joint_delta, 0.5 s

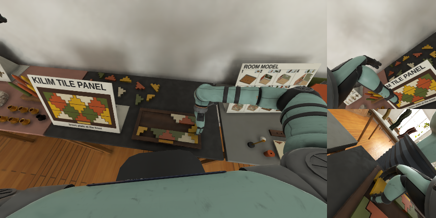R joints 56 57 -79 104 133 -98 -85, 297 -212 59, 0 0 -100, -98 21 0, 47, tips 11 11 104, 18 70 105, 4 70 105. L joints 17 127 11 107 138 -78 49, 401 367 514, 0 0 -100, -100 0 0, 81, tips 13 10 103, 18 -89 104, 3 -90 105. Torso joints 316. Base. Head -5 56. Camera 91 -6 630, 51 -5 -86, -8 -100 1

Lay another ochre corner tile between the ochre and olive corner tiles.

R486488500479479514497485t504533491i499479496m500487497 L498501501500500501500500 B500500500
